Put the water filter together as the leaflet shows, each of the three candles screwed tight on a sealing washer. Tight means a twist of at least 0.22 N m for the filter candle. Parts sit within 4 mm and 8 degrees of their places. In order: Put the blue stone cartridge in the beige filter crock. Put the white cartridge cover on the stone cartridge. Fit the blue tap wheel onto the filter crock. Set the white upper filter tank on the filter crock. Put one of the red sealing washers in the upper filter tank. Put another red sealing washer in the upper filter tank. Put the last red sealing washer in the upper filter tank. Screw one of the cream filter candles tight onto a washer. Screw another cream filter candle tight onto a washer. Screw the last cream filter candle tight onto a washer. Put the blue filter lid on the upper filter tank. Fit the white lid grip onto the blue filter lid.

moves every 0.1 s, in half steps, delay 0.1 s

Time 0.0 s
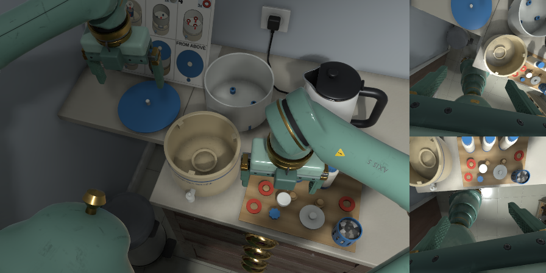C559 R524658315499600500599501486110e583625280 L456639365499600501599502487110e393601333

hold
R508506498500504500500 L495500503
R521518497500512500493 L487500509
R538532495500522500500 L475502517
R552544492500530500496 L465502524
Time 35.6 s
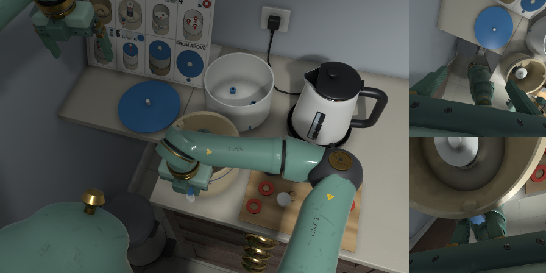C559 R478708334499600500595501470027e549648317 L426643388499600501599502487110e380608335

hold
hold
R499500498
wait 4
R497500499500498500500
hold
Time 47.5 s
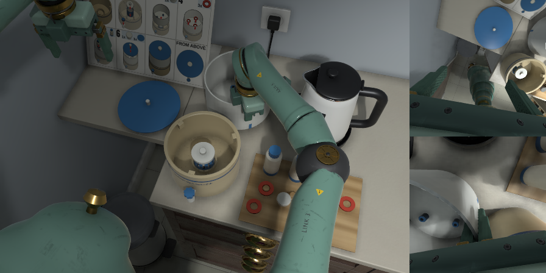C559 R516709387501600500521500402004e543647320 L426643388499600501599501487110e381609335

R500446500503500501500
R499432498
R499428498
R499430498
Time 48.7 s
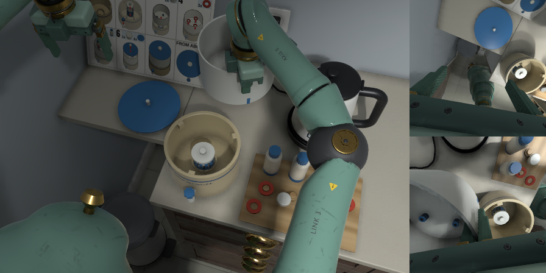C559 R512673381501600501514501401004e544627318 L426643387499600501599502487110e380608335

R456492450501518502500e518498491
R457504443499518503500 Le501508502
R457492448503518501500
R457504448500518500500
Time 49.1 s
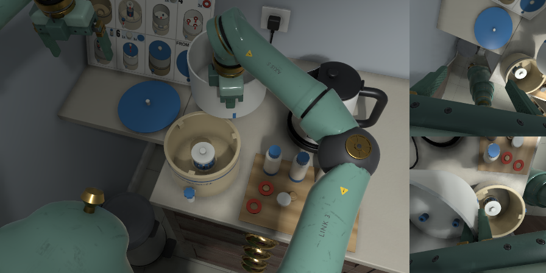C559 R503673370501600501500501400004e549628316 L426643387499600501599501487110e380608335

R457494452501518502500
R457498448501518502500
R456498446503518501500
R457500448502518499500
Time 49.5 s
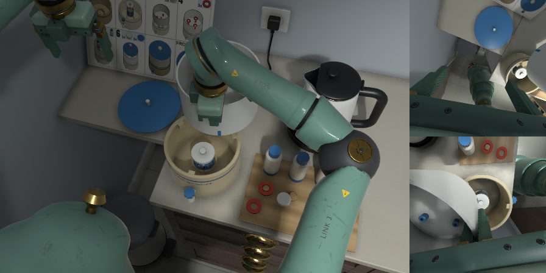C559 R494673360501600501486501401004e550631316 L426643388499600501599501487110e381609335

R457498448500518500500
R457496448501518502500
R456498446501518502500
R459500449500518500500
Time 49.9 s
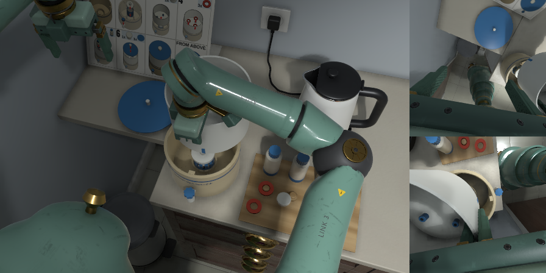C559 R484673349500600501472501404004e548633317 L426643388499600501599501487110e381609335

R465508457502516499500
R473516468502510499500
R485520483
R495518494500502500500
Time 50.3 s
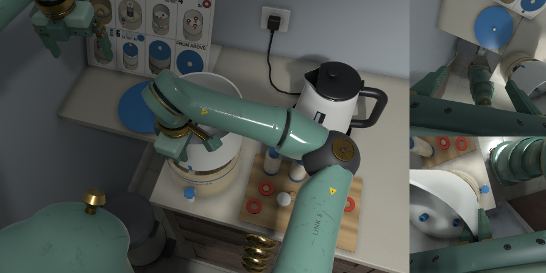C559 R477676341501600500462501407004e545636319 L426643388499600501599501487110e381609335

R499512498
hold
hold
hold
R500498500504500498500
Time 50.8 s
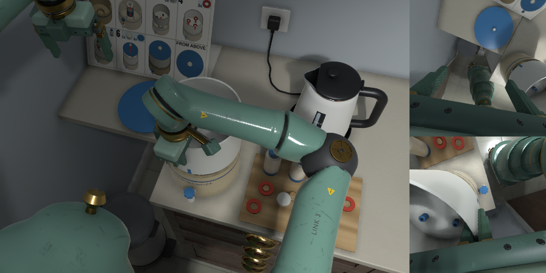C559 R477678340500600500461500408004e544639320 L426643388499600501599501487110e381609335

R500502500
R497502499
R497502499502498499500
R499502498
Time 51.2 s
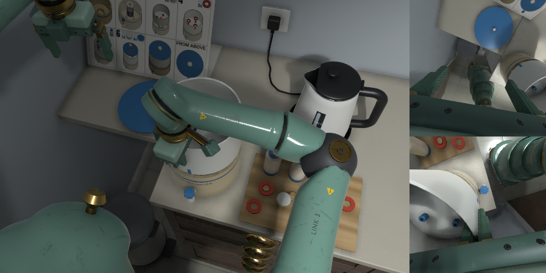C559 R477679341501600500461501408004e544639320 L426643388499600501599501487110e381609335

R499502498
hold
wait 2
R500498500
R500500500
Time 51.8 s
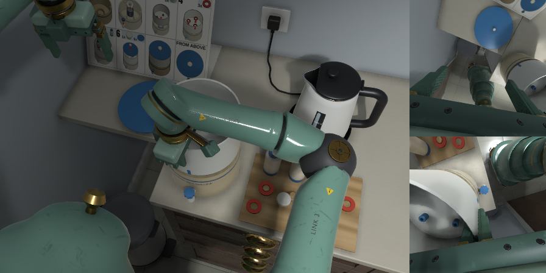C559 R477680341501600500462501407004e544640320 L426643388499600501599501487110e381609335

R499502498504500498500
R499502498
hold
R500500500
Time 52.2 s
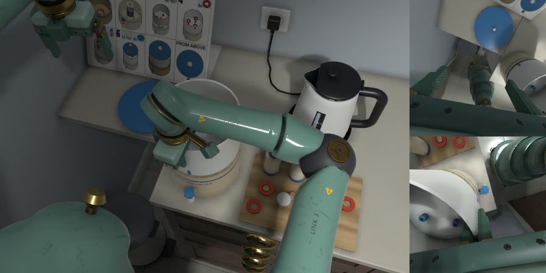C559 R476681341501600501462502407004e544640320 L426643388499600501599501487110e381609335

R500502500
R502502499
R501502497
R499502498
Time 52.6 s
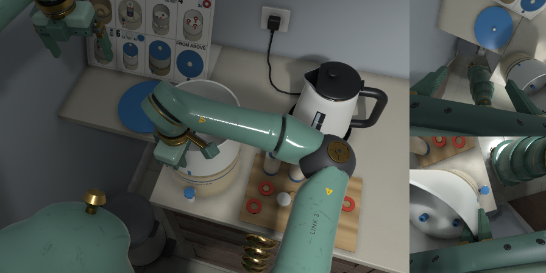C559 R477682341501600501462502407004e544640320 L426643388499600501599501487110e381609335

hold
R500502500
R500502500
R500502500
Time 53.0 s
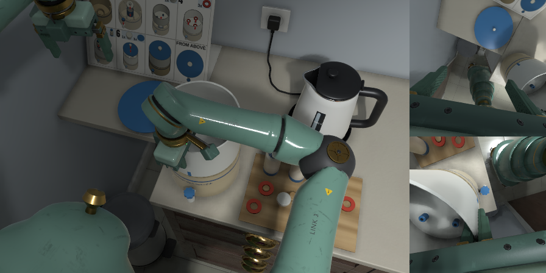C559 R477683341501600501462501407004e544641320 L426643388499600501599501487110e381609335

R500500500
R500500500
R502502499
hold
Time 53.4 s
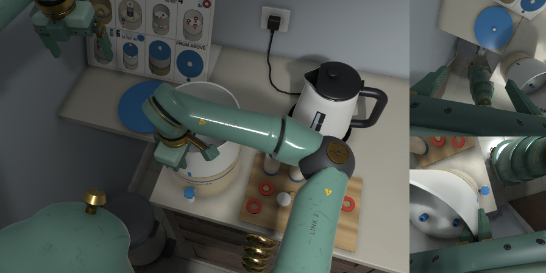C559 R477683341501600501462501407004e544642320 L426643387499600501599501487110e381609335

R502504499502500499500
R500506500
R500498500
hold
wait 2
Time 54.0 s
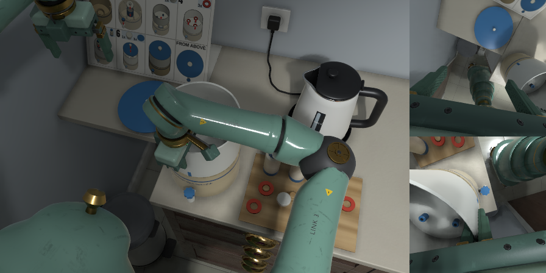C559 R477683341501600501462501408004e544642320 L426643388499600501599501487110e381609335

hold
hold
R502500499500500500522
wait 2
R499498498
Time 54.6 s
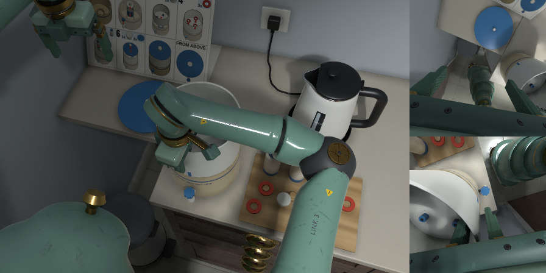C559 R477684341501600501462501408026e544642320 L426643387499600501599501487110e381609335

hold
hold
hold
R499478498500504500500
R499452498500510500500
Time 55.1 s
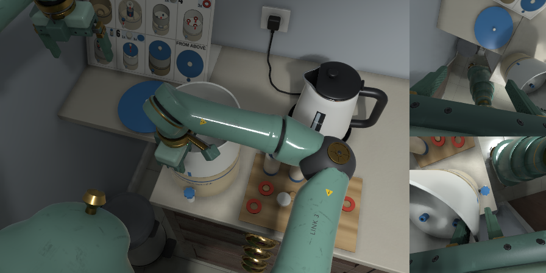C559 R477683341501600501462501408026e544642320 L426643387499600501599501487110e381609335

R499422498500516500500
R503406496500522500500
R515414495498528501500
R528436493498534501505
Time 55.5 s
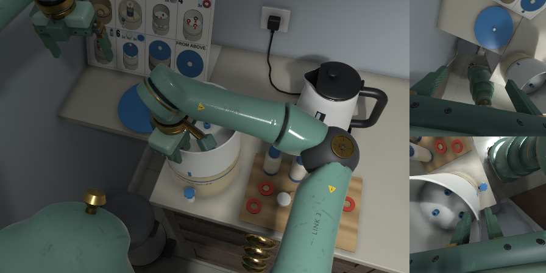C559 R477669341501600501452501412026e543632319 L426643388499600501599501487110e381609335

R539464494499538498500
R548486494499538498500
R555500493499538498500
R556506492499538498500
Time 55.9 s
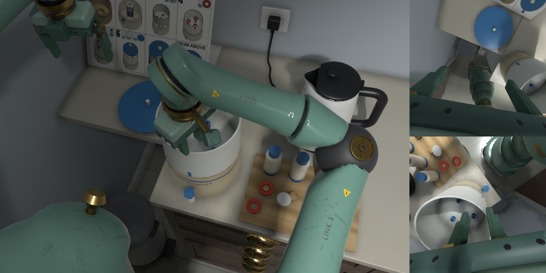C559 R485660340501600500430501429031e549627316 L426643387499600501599501487110e381609335

R556508492496538497500
R555508493496536497503
R555508493497536499500
R555508493497538499500
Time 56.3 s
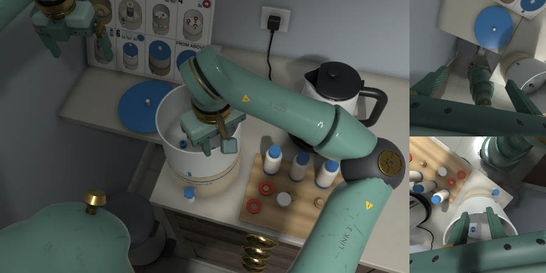C559 R497661338502600498413501451034e558629311 L426643387499600501599501487110e381609335

R555508493497538499500e540498467
R555506493499538498503
R555506493499538498500
R554508491497538499500
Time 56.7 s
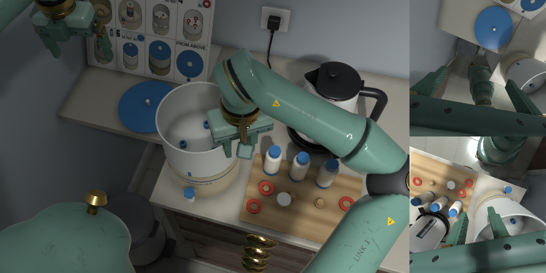C559 R509663337501600496403500478037e567630304 L426643387499600501599501487110e381609335

R552510492497538499500
R553508494497538499504
R553506494497538499500
R553506494497538499500
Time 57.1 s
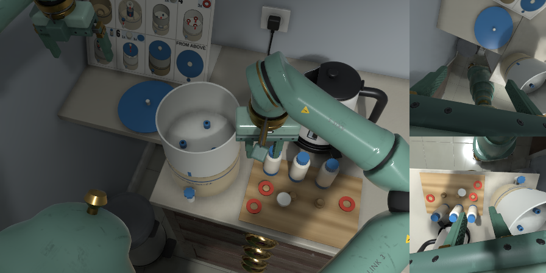C559 R520665336500600494400500506041e574633296 L426643387499600501599501487110e381609335

R553508494497538499500
R555510493498536501503
R555510495498536501500
R555508495498538501500
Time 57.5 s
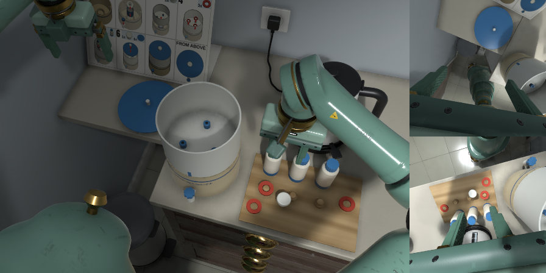C559 R532667335498600492406500534044e580635288 L426643387499600501599501487110e381609335

R553508494497538499500
R553508494497538499504
R553508494498538501500
R553508494498538501500
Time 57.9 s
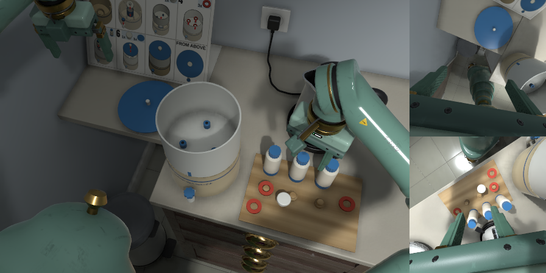C559 R544669334495600492419501559048e584637281 L426643387499600501599501487110e381609335

R552510492498538501500
R552510492498538501503
R553508494498538501500
R553508494500536500500
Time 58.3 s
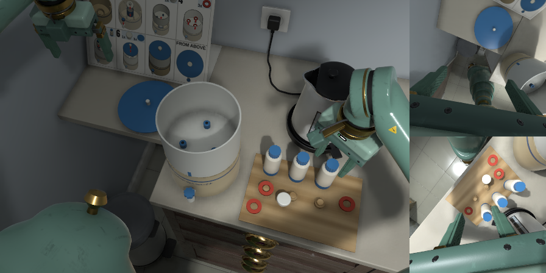C559 R555671332491599492440501580051e587639273 L426643387499600501599501487110e381609335

R553506494500536500500
R555508493499538503504
R553514494499538503500
R548524494500538500500
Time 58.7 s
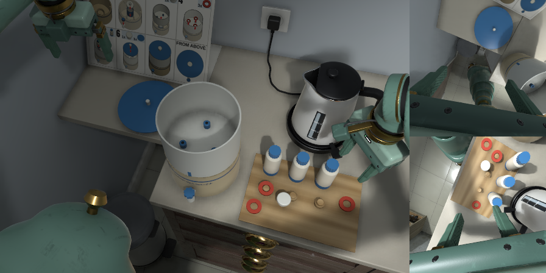C559 R567673331488599495464501593055e589640267 L426643387499600501599501487110e381609335

R540544496500536500500
R530568497500534500500
R517588498500526500500
R506600499500520500500
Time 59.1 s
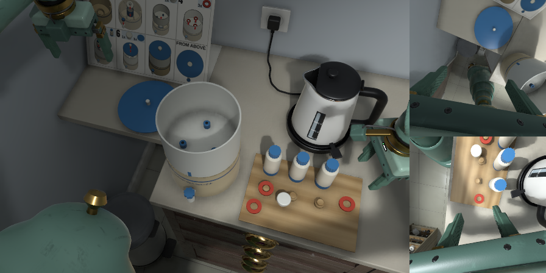C559 R576683330486599498491501600055e590644261 L426643387499600501599501487110e381609335

R499604503502518499500
R498602501502518499500
R499594498500516500500
R499582498500512500500
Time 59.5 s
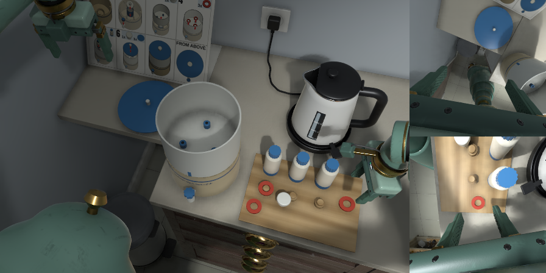C559 R577705331486599500506501600055e591649258 L426643387499600501599501487110e381609335

R500562500502510499500
R500540500502508499500
R500518500
hold
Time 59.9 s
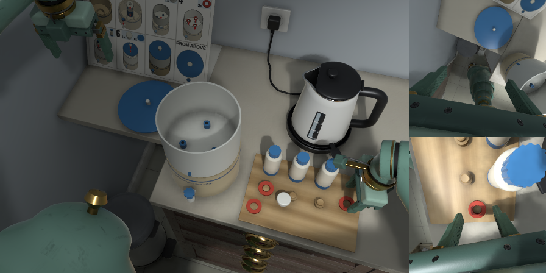C559 R577719331486599501514501599055e590653258 L426643387499600501599501487110e381609335

hold
R499500498
R499504498
R498508496
R496508495
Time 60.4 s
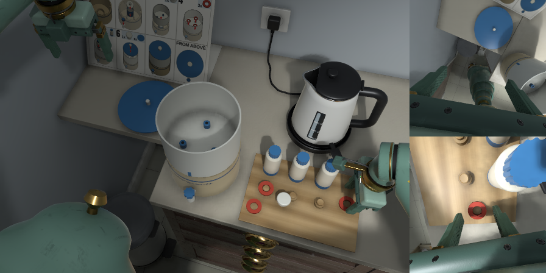C559 R577720331486599501514501599055e590653258 L426643387499600501599501487110e381609335

R496508497
R498510496
R498510496
R499510498
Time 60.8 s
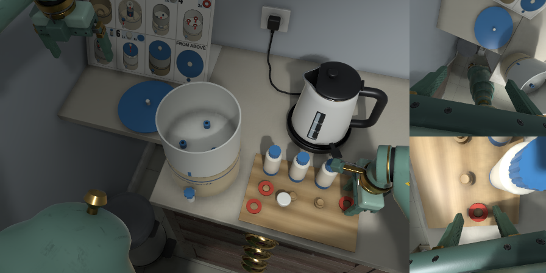C559 R576723330486599501514501599055e590654258 L426643387499600501599501487110e381609335

R500510500
R500510500
R500508500
R499504498
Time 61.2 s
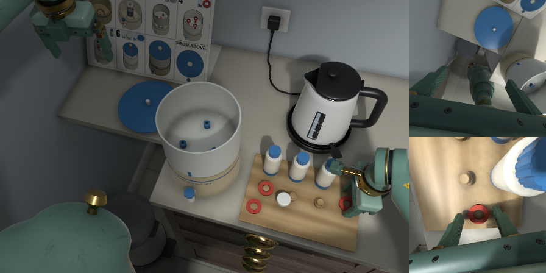C559 R576725330486599501514501599055e590655258 L426643387499600501599501487110e381609335

R499502498
R499502498
R499502498
R501502497
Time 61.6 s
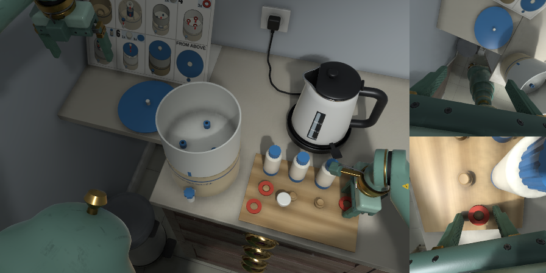C559 R576726330486599501514501599055e590655258 L426643387499600501599501487110e381609335

R502502499
R502502499
R500502500
R499502498
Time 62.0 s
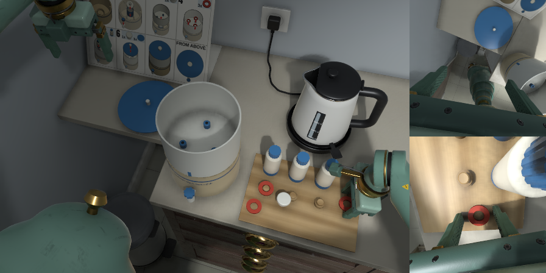C559 R576727330486599501514501599055e590655258 L426643387499600501599502487110e381609335

R499502498
R499504498
hold
R500500500
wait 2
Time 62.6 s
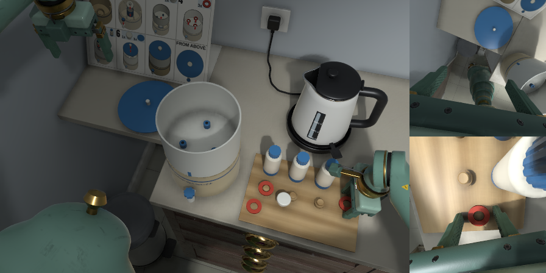C559 R576727330486599501514501599055e590655258 L426643387499600501599501487110e381609335

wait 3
R499498498500500500496
hold
R499498498500500500496
R500498500500500500495
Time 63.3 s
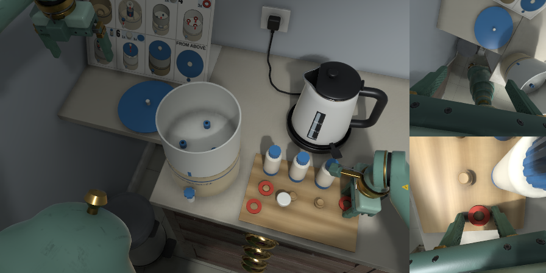C559 R576727330486599501514501599047e590655258 L426643387499600501599502487110e381609335

hold
R500500500
R499500498500500500496
hold
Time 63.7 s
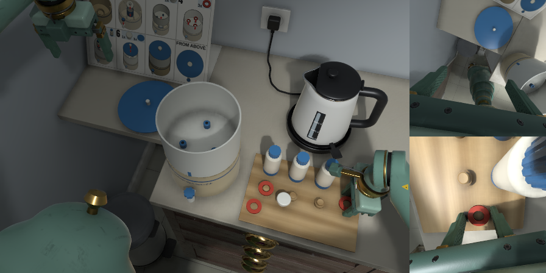C559 R577727330486599501514501599042e590655258 L426643387499600501599502487110e381609335

R499498498500500500496
hold
R500500500500500500496
hold
R500498500500500500496
R500498500500500500505
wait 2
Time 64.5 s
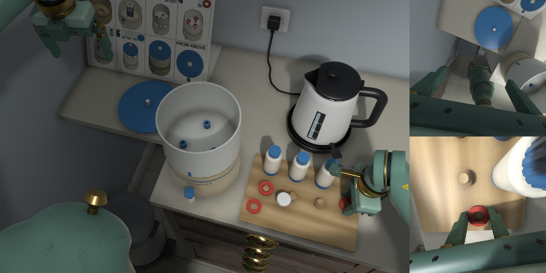C559 R576727330486599501514501599038e590655258 L426643387499600501599502487110e381609335

R501478497
R501452497
R502426499
R501408502
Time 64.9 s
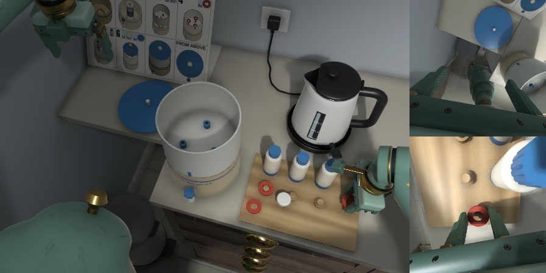C559 R577720330486599501514501599038e590653257 L426643387499600501599502487110e381609335

R500400500499498503500
R496400500
R483404502
R466408508500496500500
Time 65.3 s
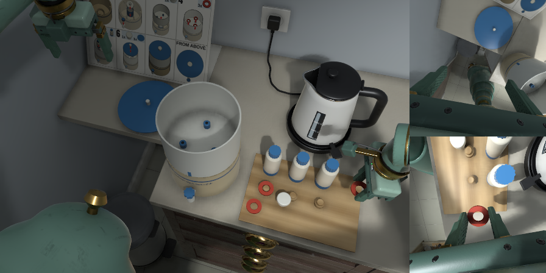C559 R576699330486599501513501599038e591648256 L426643387499600501599502487110e381609335

R444418514500494500500
R427428520500492500500
R420434524498492501500
R420436524498492501500
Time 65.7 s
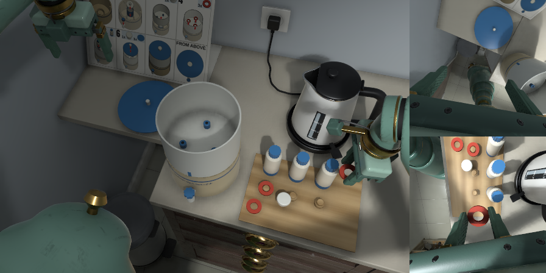C559 R564682333486599501509500600038e590646264 L426643387499600501599502487110e381609335

R421438521500490500500
R420440519501490502500
R419440517501492502500
R420440519500492500500e470462561
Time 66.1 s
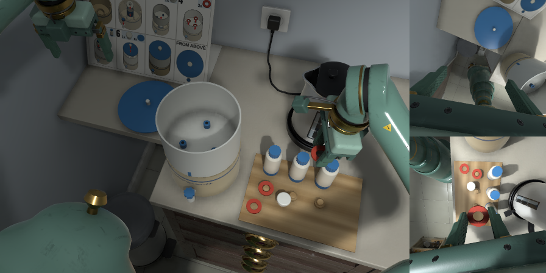C559 R547669338486599500502501600038e586643278 L426643387499600501599502487110e381609335

R415450522500492500500
R407460523501490502500
R403476525501490502500
R401492526500490500500
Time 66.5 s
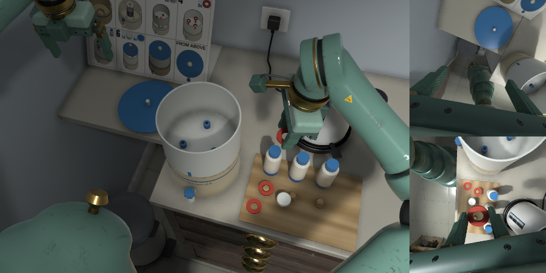C559 R528659343486599499496501600038e578636292 L426643388499600501599502487110e381609335

R402500528500490500500
R404502531501490502500
R403500530501490502500
R402500528501490502500
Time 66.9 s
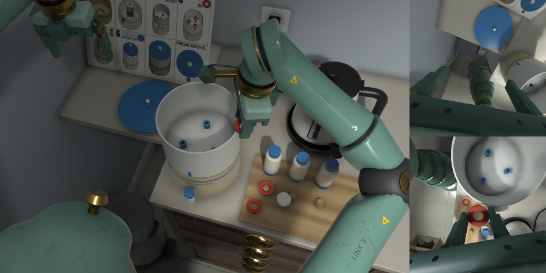C559 R507658350486599497488501599038e565634306 L426643388499600501599502487110e381609335

R401496529501492502500
R401496529501492502500
R403508530503490501500
R409524529503490501500
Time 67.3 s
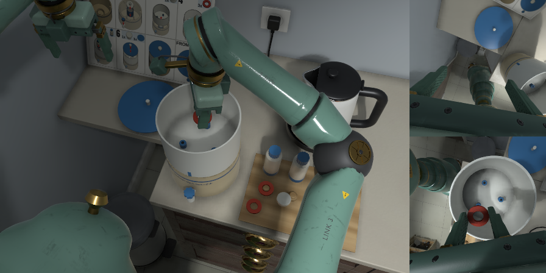C559 R485658356486599496481502598038e548632318 L426643388499600501599502487110e381609335

R437554522
R469580513501498502500
R491586504501498502500
R501578497
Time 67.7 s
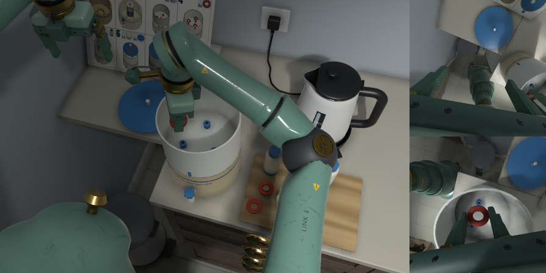C559 R474671360486599496477501597038e537638323 L426643388499600501599501487110e381609335

R503560496
R500542496
R501522497
hold
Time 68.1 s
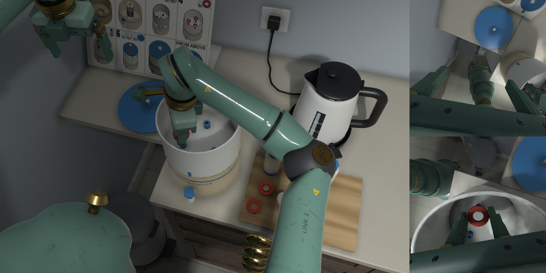C559 R474683360486599496477501597038e538648322 L426643387499600501599501487110e381609335

hold
hold
R497510499
R497520499
R498524501
